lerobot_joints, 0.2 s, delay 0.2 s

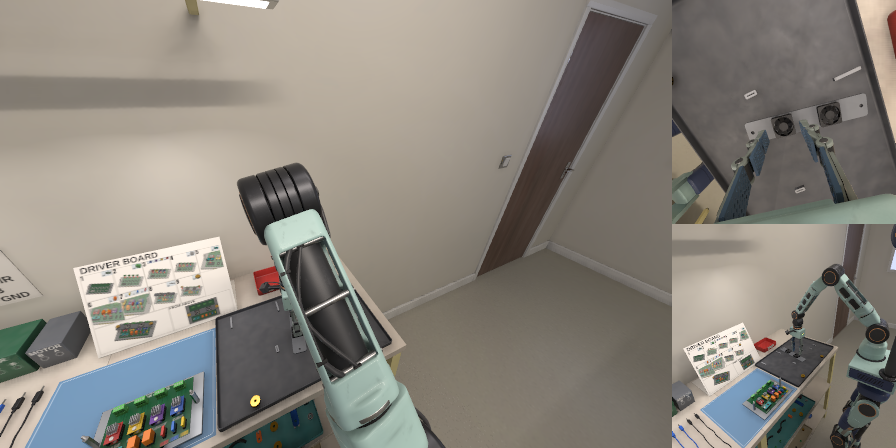R joints -12 39 -14 108 16 34 88, 504 3 63, 1 0 -100, 98 -18 1, 55. Torso joints 441. Base. Camera 1 96 742, 78 -38 -51, -44 -90 0
{"j1.pos": -11.5, "j2.pos": 39.4, "j3.pos": -14.0, "j4.pos": 108.1, "j5.pos": 16.0, "j6.pos": 34.1, "j7.pos": 87.5, "grip.pos": 40, "t1.pos": 440.9, "forward.pos": 0.0, "left.pos": 0.0, "turn_left.pos": 0.0}

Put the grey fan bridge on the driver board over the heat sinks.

{"j1.pos": -10.9, "j2.pos": 43.1, "j3.pos": -12.9, "j4.pos": 107.6, "j5.pos": 17.4, "j6.pos": 30.9, "j7.pos": 87.2, "grip.pos": 40, "t1.pos": 440.9, "forward.pos": 0.1, "left.pos": 0.1, "turn_left.pos": 0.0}
